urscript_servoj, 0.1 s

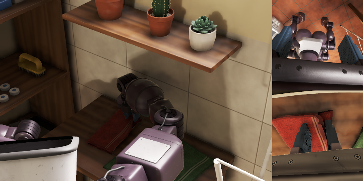R joints 105 62 -72 61 83 -80 61, 881 -359 832, 9 -9 -99, -61 -79 1, 30. L joints 94 36 -49 126 78 -115 101, 530 6 902, 0 0 -100, 0 -100 0, 94. Torso joints 93. Camera -579 -221 1988, 81 -9 -57, -12 -99 -2
servoj([1.8243, 1.0826, -1.2481, 1.0571, 1.4460, -1.3939, 1.0596]) # right
rq_move(173) # right
servoj([1.6342, 0.6345, -0.8564, 2.1944, 1.3690, -2.0138, 1.7668]) # left
rq_move(0) # left
set_torso([0.093])

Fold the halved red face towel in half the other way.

servoj([1.8492, 1.1064, -1.2332, 1.0876, 1.4512, -1.4338, 1.0554]) # right
